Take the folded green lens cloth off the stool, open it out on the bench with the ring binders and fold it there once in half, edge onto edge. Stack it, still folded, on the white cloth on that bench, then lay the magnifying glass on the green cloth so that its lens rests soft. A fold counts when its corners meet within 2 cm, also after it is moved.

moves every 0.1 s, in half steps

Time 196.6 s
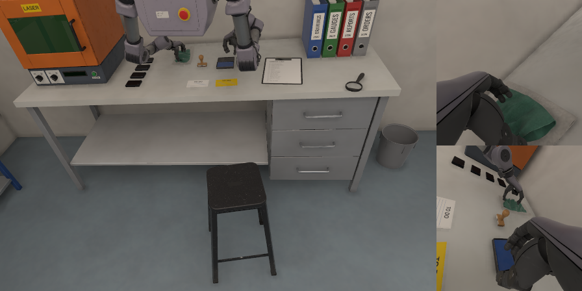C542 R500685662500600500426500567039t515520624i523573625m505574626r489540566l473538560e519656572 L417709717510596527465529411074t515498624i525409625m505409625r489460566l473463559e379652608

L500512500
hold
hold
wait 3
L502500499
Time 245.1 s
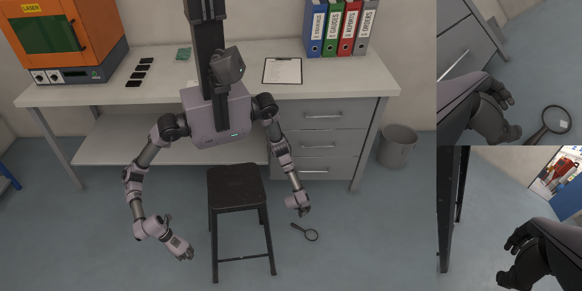C542 R431811419500600500589500455039t515520624i523573626m505574626r489540566l473538560e369758495 L595891517504600497424501435036t515479625i523428625m505428625r489460566l473462559e557776548

R500540500e498542499 L500540500e501542504
R500544500e500544500 L499544502e500544500
R500544500e500544500 L500544500e500542500
R500542500e500544500 L500544500e500544500
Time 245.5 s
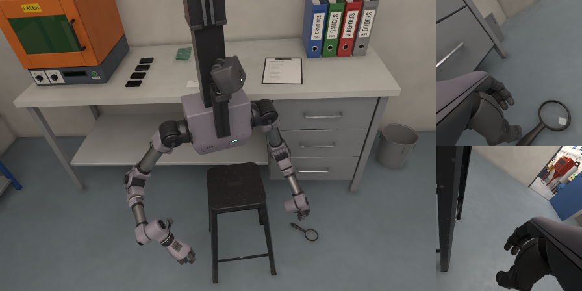C542 R431820419500600500589500455039t515520624i523573626m505574626r489540566l473538560e369767495 L595900517504600497424501435036t515479625i523428625m505428625r489460566l473462559e557785548

R500542500e500544500 L500544500e502544501
R500542500e500544500 L500542500e501542502
R500546500e502544501 L500544500e500544500
R500546500e502544501 L500544500e501544498
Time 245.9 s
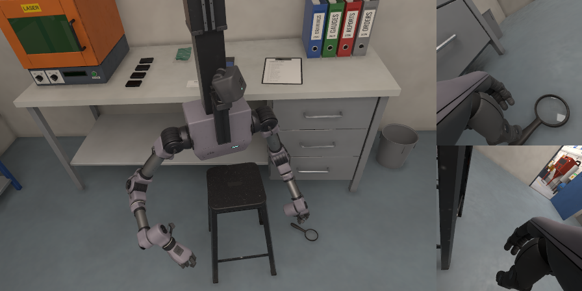C542 R431829419500600500589500455039t515520624i523573626m505574626r489540566l473538560e369776495 L595910517504600497424501435036t515479625i523428625m505428625r489460566l473462559e557795548

R500542500e500542500 L500542500e500542500
R500542500e500542500 L500542500e500542500
R500540500e500542500 L500542500e500542500
R500542500e500542500 L500542500e501542502
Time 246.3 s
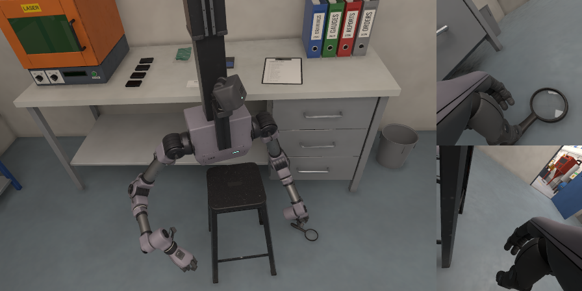C542 R431838419500600500589500455039t515520624i523573626m505574626r489540566l473538560e369785495 L595918517504600497424501435036t515479625i523428625m505428625r489460566l473462559e557804548

R500534500e495538497 L500532500e501540511
R500524500e493532496 L500524500e502534515
R500512500e495518497 L500514500e502520509
hold
